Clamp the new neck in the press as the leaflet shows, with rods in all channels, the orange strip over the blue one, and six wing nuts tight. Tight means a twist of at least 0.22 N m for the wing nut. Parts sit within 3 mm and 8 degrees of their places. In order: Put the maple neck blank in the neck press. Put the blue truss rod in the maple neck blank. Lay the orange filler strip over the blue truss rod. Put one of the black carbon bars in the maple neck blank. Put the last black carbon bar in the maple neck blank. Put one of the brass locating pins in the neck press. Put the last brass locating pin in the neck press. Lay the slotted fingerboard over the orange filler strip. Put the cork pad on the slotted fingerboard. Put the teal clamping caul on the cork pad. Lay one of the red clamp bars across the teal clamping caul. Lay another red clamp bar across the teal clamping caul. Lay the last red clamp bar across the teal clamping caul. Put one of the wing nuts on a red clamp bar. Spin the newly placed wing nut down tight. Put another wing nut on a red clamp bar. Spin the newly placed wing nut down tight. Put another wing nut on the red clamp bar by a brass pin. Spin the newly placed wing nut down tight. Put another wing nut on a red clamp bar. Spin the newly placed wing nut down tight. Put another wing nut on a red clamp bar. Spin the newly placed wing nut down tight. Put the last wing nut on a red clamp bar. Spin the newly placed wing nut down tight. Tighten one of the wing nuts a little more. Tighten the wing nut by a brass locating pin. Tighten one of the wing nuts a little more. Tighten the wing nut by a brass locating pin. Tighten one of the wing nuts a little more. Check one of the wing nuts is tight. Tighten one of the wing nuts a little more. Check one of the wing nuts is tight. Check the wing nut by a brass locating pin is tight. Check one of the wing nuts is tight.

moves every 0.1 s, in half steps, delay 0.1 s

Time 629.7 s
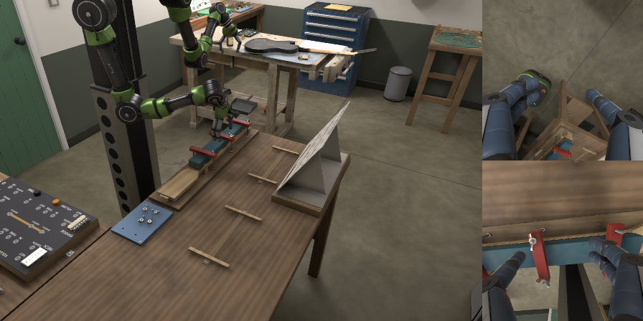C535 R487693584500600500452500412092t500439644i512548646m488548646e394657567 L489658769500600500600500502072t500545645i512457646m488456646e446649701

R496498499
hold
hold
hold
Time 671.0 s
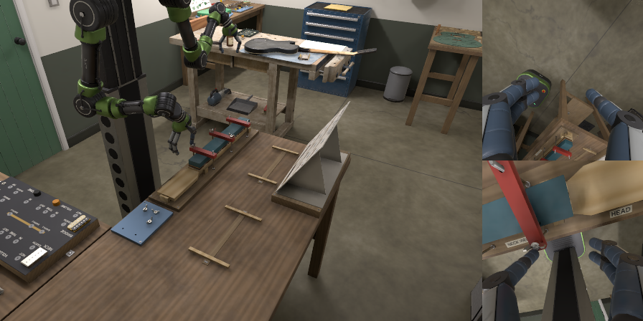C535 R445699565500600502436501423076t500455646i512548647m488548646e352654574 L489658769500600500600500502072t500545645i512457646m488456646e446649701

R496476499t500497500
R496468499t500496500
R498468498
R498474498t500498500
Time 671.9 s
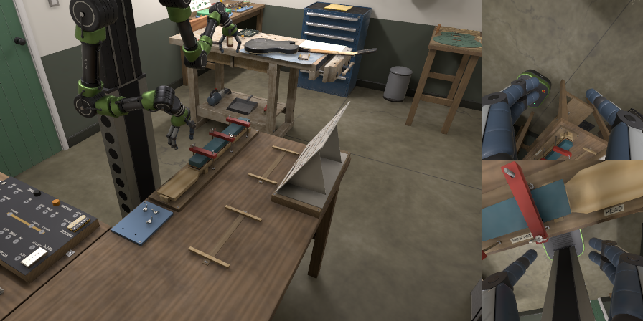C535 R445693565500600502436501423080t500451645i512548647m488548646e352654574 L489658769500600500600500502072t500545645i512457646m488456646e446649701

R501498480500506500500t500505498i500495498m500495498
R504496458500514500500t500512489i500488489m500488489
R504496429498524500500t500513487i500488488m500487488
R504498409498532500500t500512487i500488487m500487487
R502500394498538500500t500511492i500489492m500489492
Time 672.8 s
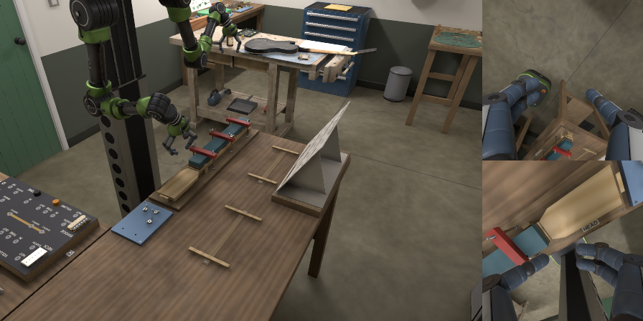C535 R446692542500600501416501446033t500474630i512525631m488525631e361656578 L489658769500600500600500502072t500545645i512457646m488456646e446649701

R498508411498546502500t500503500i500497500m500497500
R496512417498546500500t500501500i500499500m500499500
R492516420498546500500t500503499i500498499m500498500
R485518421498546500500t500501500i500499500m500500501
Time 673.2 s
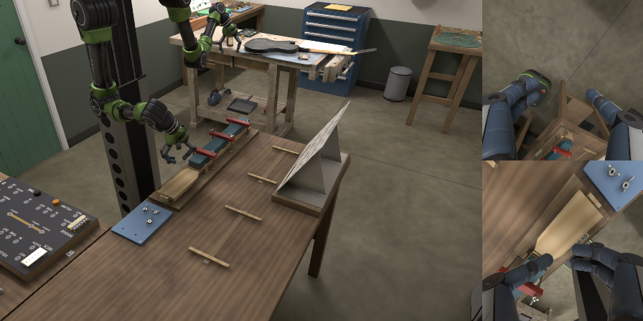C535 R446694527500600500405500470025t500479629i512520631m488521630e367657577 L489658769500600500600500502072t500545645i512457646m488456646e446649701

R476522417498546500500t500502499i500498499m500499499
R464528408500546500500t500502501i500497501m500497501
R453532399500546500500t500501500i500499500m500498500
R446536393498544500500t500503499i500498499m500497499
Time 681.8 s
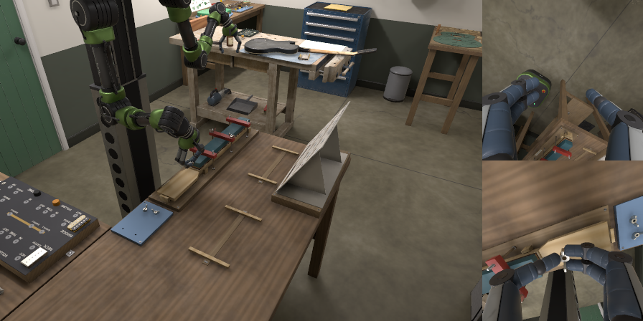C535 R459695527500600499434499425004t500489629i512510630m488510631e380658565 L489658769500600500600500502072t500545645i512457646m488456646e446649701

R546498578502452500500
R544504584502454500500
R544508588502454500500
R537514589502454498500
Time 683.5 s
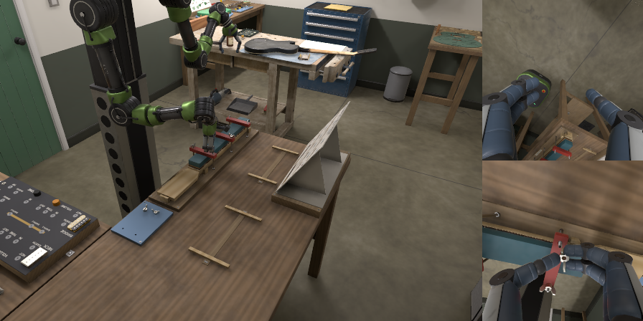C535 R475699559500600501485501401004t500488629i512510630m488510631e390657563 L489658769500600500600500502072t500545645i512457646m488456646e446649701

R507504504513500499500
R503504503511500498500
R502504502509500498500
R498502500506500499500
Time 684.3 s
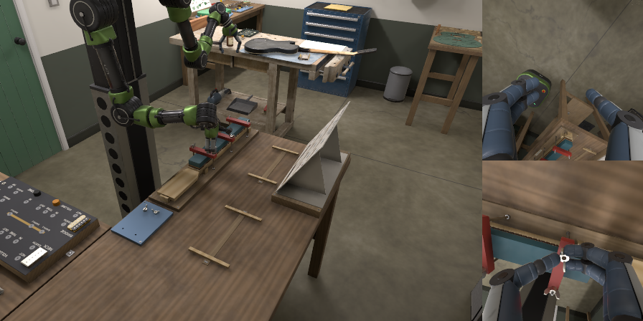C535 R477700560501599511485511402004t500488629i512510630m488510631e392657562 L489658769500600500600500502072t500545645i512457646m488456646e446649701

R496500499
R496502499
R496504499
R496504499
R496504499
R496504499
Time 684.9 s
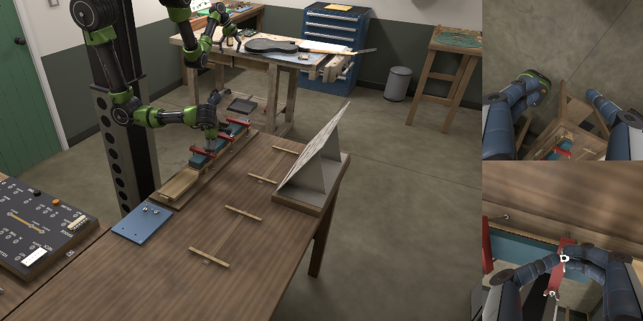C535 R477701560501599511485511402004t500488629i512510630m488510631e392657562 L489658769500600500600500502072t500545645i512457646m488456646e446649701

hold
R498504500
R498504500
R498506500t500504498i500498500
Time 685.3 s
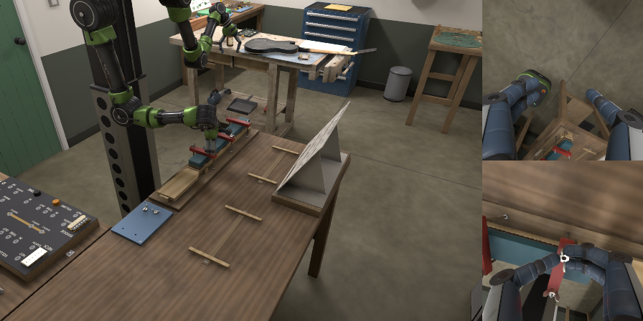C535 R477701560501599511485511402004t500488629i512510630m488510631e392657562 L489658769500600500600500502072t500545645i512457646m488456646e446649701

R498506500
R498506500
R496506499
R496504499
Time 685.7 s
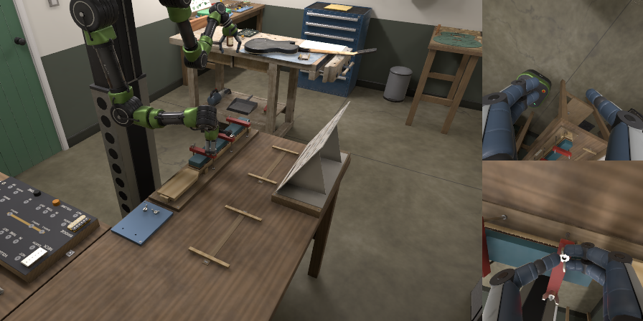C535 R477703560501599511485511402004t500489629i512510631m488510631e392657562 L489658769500600500600500502072t500545645i512457646m488456646e446649701

R498504500
R498506500
hold
hold
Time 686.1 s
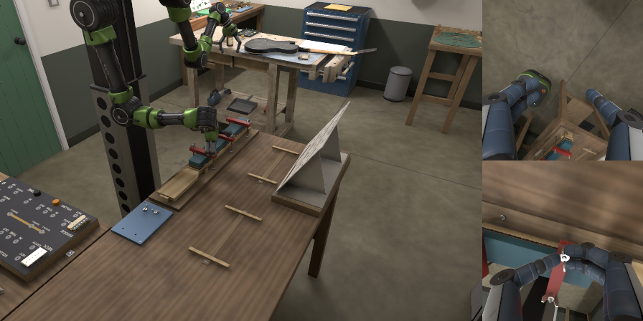C535 R477704560501599511485511402004t500489629i512510631m488510631e392657562 L489658769500600500600500502072t500545645i512457646m488456646e446649701

R498498500
hold
hold
Rt500504498i500497498m500496498
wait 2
R498500502500514500500
R498500502500528500500
R498500502500540500500
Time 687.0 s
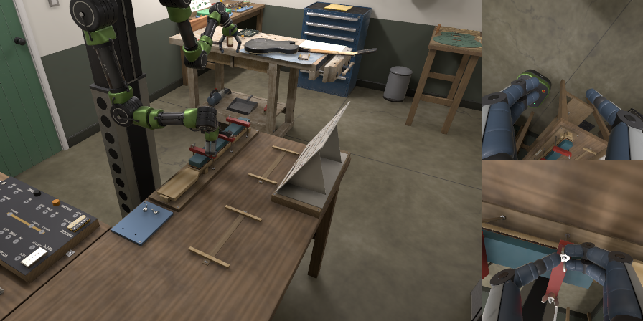C535 R477704560501599511484511402004t500489629i512510631m488510631e392657562 L489658769500600500600500502072t500545645i512457646m488456646e446649701

R498500500500544498500
R498500502500546498500
R498500502500546498500
R498500502500546500500
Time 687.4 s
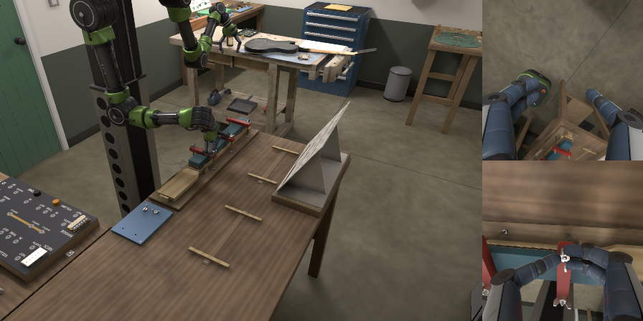C535 R478704560504599510461511409004t500490629i512510630m488511631e387658564 L489658769500600500600500502072t500545645i512457646m488456646e446649701

R498500502500546500500
R498500502500546500500
R500500502500546500500
R500502502500546500500
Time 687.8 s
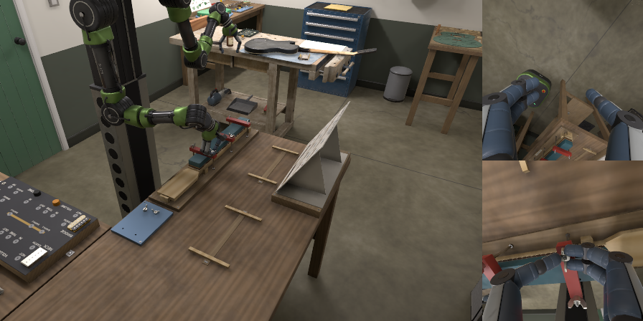C535 R478704560506599509439511422004t500490629i512510630m488511631e381658566 L489658769500600500600500502072t500545645i512457646m488456646e446649701

R500500502500546498500
R500500502500546498500t500502499i500496498m500494497
R500500502500546498500
R500500502500546500500
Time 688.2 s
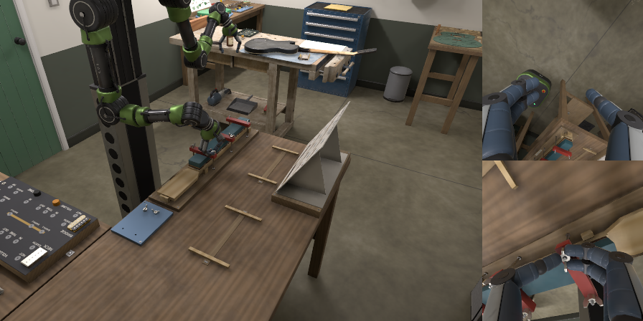C535 R478704560508599507420511441004t500490629i512511631m488511631e376658567 L489658769500600500600500502072t500545645i512457646m488456646e446649701

R500500502500546500500
R500500502500546500500
R500500502498544500500
R500500502498532498500
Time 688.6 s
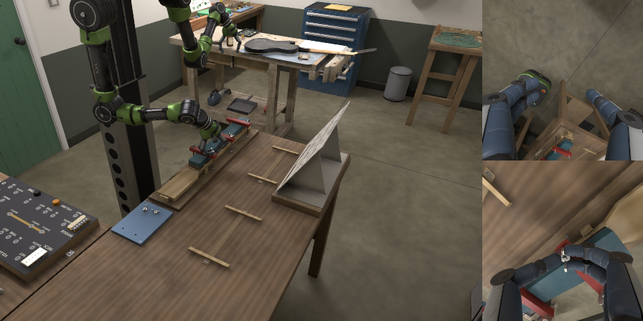C535 R478704559510599505408511463004t500490629i512511630m488511631e372658568 L489658769500600500600500502072t500545645i512457646m488456646e446649701

hold
hold
R500500502500502500500
hold
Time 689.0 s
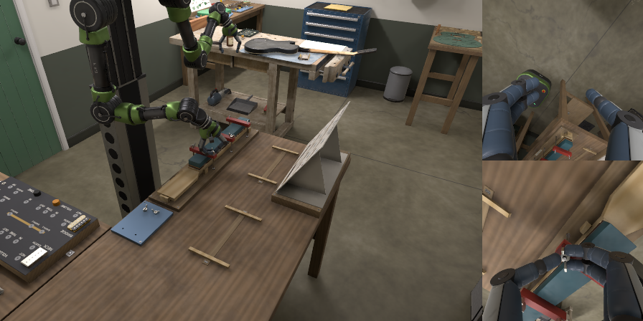C535 R478704559511599503404512476004t500490629i512511630m488511631e370658568 L489658769500600500600500502072t500545645i512457646m488456646e446649701

hold
R500498502500498502500t500501499i500498499m500497498
R498496502500494502500t500499500i500499500m500499500
R497490497499484504500t500498500i500502500m500502500
R492484492499472506500t500497500i500503500m500503500
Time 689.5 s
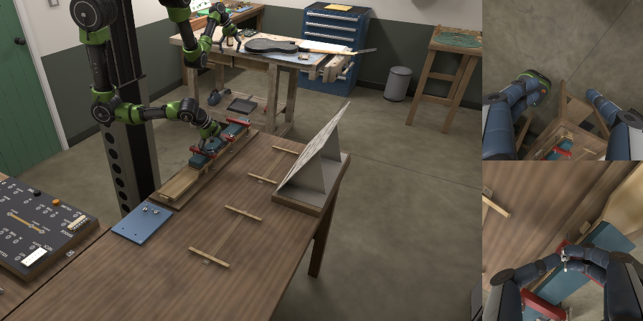C535 R478704559510599503404511475005t500489629i512511631m488511631e371658568 L489658769500600500600500502072t500545645i512457646m488456646e446649701

R488478483497462505500t500496500i500504500m500504500
R483476476496458507500t500492500i500508500m500508500
R480480471496458507500t500485501i500515500m500515500
R480488471496458507500t500478507i500522507m500521506
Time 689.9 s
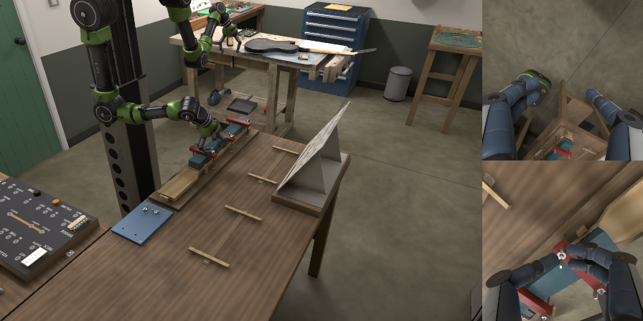C535 R477701558507600503410507458013t500485629i512515631m488515631e374658568 L489658769500600500600500502072t500545645i512457646m488456646e446649701

R482494473496458507500t500473516i500525515m500522514
R485498478496460507500t500478514i500519513m500518513
R487500485496464507500t500487509
R492500490497472505500t500494503i500507503m500508504
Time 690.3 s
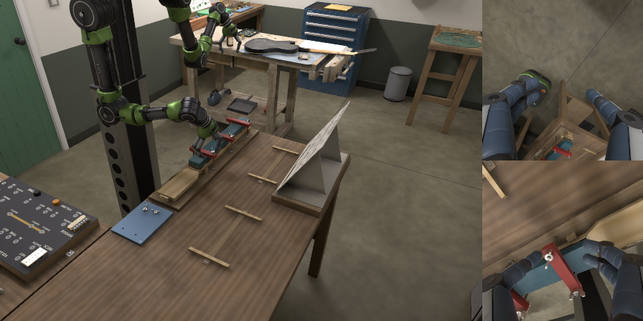C535 R474699553502600501422502437066t500457642i512541643m488540643e378658567 L489658769500600500600500502072t500545645i512457646m488456646e446649701

R495498495497482503500
hold
hold
hold
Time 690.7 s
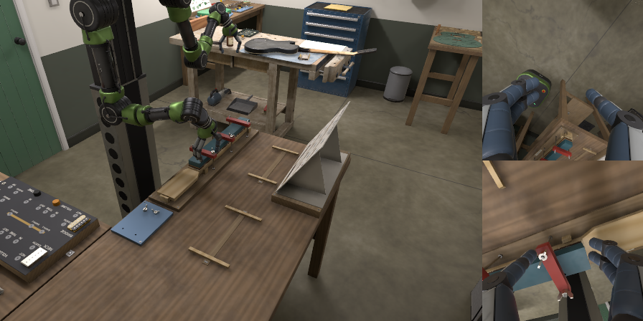C535 R473699552500600500431499428080t500451645i512548646m488548647e380658566 L489658769500600500600500502072t500545645i512457646m488456646e446649701

hold
R497500495
R496498491
R495498487
R495496487
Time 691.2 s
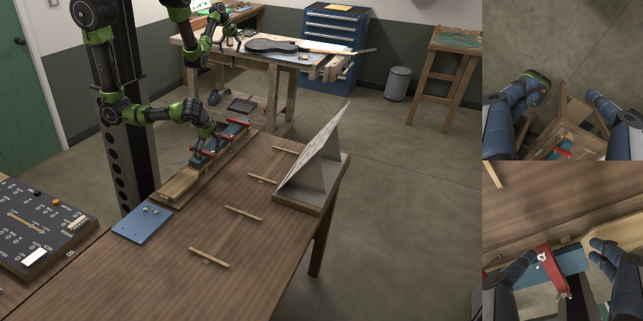C535 R473699551499600500431499428080t500451645i512548646m488548647e380658566 L489658769500600500600500502072t500545645i512457646m488456646e446649701

R495496487
R495498487
R493498486
R491500486
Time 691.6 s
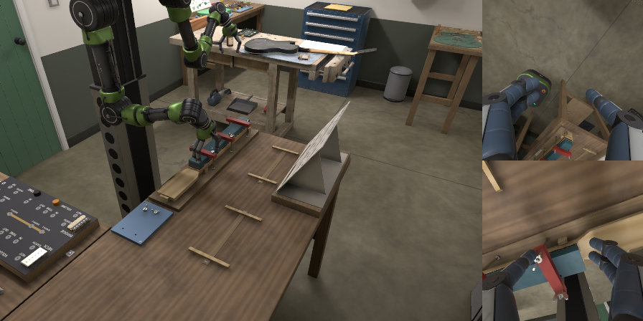C535 R472699549499600500431499428080t500451645i512548646m488548647e381658566 L489658769500600500600500502072t500545645i512457646m488456646e446649701

R489500487
R486500489
R484500490
R483500492
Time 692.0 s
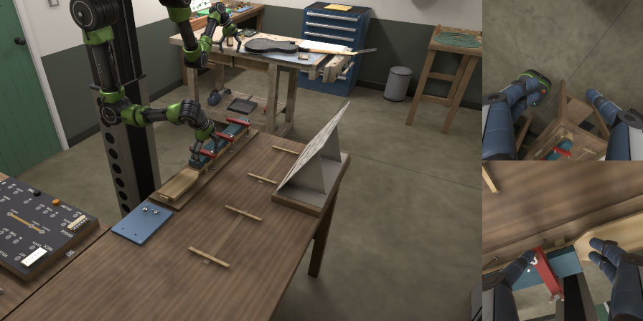C535 R471699547500600500431500428083t500448645i512548646m488548647e380658566 L489658769500600500600500502072t500545645i512457646m488456646e446649701

R481500494t500504501
R481500496t500505501
R480500499t500506501
R481500502
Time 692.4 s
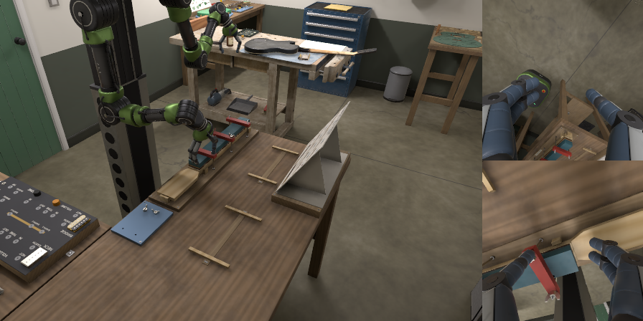C535 R469699546500600500431500428083t500448646i512548646m488548647e379658567 L489658769500600500600500502072t500545645i512457646m488456646e446649701

R482500506t500506500
R484500509
R485500511
R487500513
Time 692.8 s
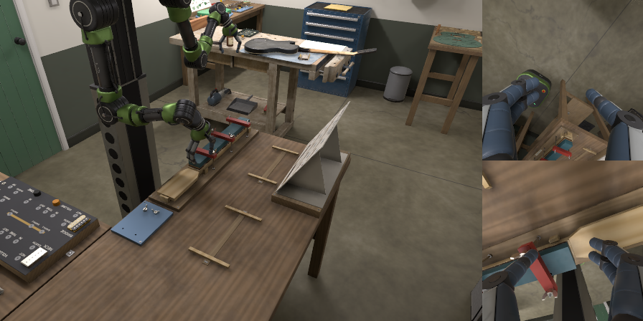C535 R467699547500600500431499428078t500454646i512548646m488548647e377658567 L489658769500600500600500502072t500545645i512457646m488456646e446649701

R489500514t500500499
R491500514t500499500
R494500515t500497500
R496498516t500496500
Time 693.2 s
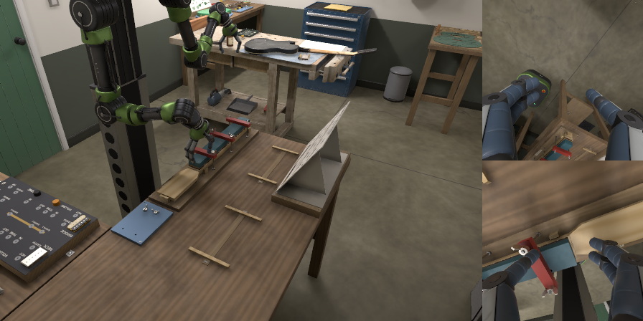C535 R465699549499600499431499428076t500455645i512548646m488548647e375658568 L489658769500600500600500502072t500545645i512457646m488456646e446649701

R498498516t500496500
R502498517t500495500
R505500515t500494500
R509500514
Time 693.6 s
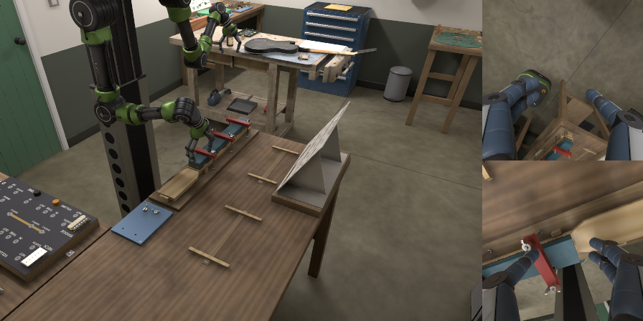C535 R466699551499600499431499428076t500455645i512548646m488548647e374658568 L489658769500600500600500502072t500545645i512457646m488456646e446649701

R510500510t500493500
R513500507t500492500
R515500506t500490500
R518500504t500488499
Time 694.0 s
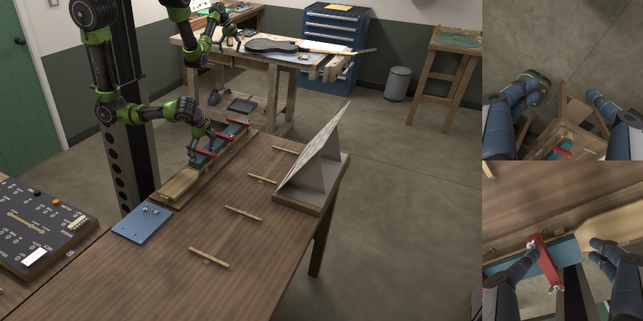C535 R467699553499600500431499428074t500457646i512548646m488548647e375658568 L489658769500600500600500502072t500545645i512457646m488456646e446649701

R520500501t500486499
R523500497t500485499
R520500492
R515500489t500495499
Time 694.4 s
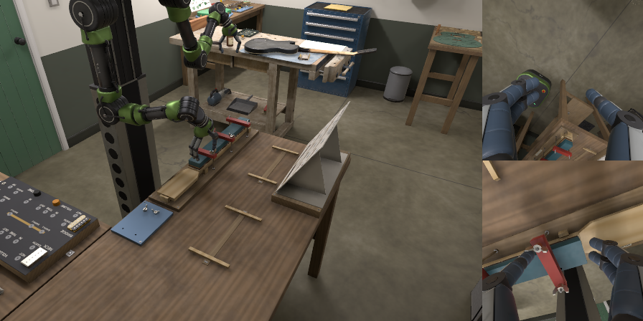C535 R470699553499600500431499427086t500445645i512548646m488548647e377658567 L489658769500600500600500502072t500545645i512457646m488456646e446649701

R509500488t500499500
R505500487t500503500
R503500486t500506501
R502500484t500508501
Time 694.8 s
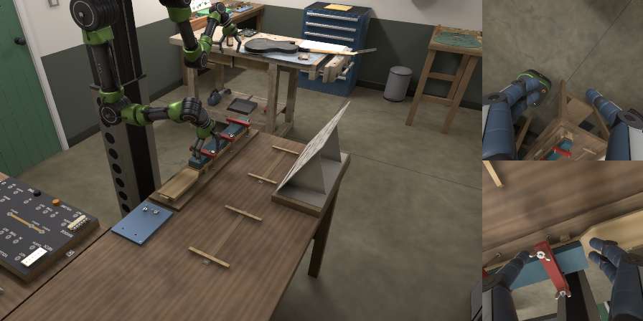C535 R472699551499600500431499427090t500441645i512548646m488548647e380658566 L489658769500600500600500502072t500545645i512457646m488456646e446649701

R498500483t500510501
R496500483t500512501
R491502484t500514501
R487502485t500515501
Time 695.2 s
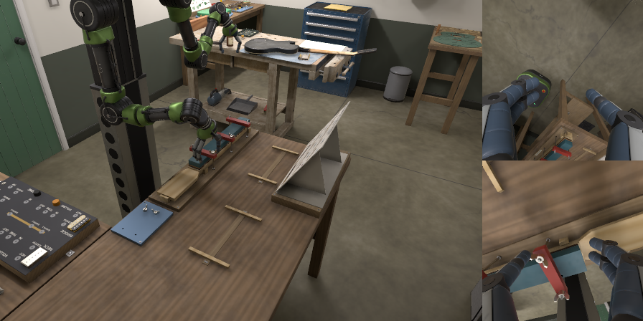C535 R473699549500600500431500428089t500442645i512548646m488548647e381658566 L489658769500600500600500502072t500545645i512457646m488456646e446649701

R482502488t500516501
R478502489t500516500
R475502492t500516500
R472502498t500514500
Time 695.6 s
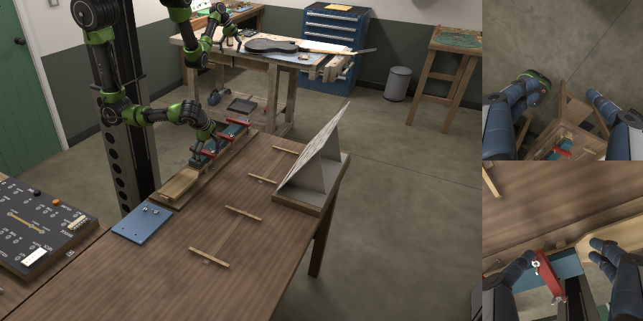C535 R472699546500600500430500429080t500451645i512548646m488548647e381658566 L489658768500600500600500502072t500545645i512457646m488456646e446649701

R475502502t500507500
R479500503t500501500
R481500502t500498501
R483500502t500496501
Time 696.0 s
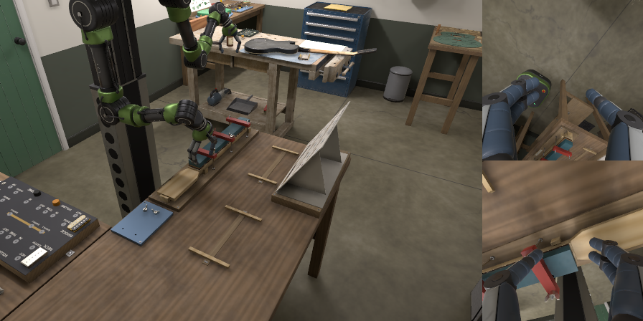C535 R468699546500600500431500428070t500461645i512548646m488548647e378658567 L489658769500600500600500502072t500545645i512457646m488456646e446649701

R485500505t500494501
R484502509t500493500
R485502511t500492500
R487502513t500492500
